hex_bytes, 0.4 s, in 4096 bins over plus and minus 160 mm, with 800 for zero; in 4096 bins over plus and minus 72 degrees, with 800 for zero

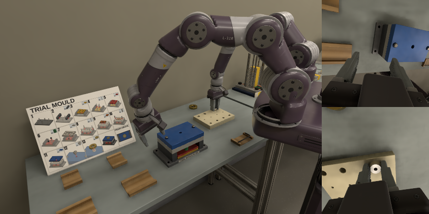R 304 603 1178, 0 100 0, 83 0 55, 27. L -52 481 710, 17 94 31, 82 -31 49, 72. Base. Camera 644, -2 44 90, 100 5 0

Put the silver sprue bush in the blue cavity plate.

80380B7C5800800800D7D8008008008008008003D0800800800
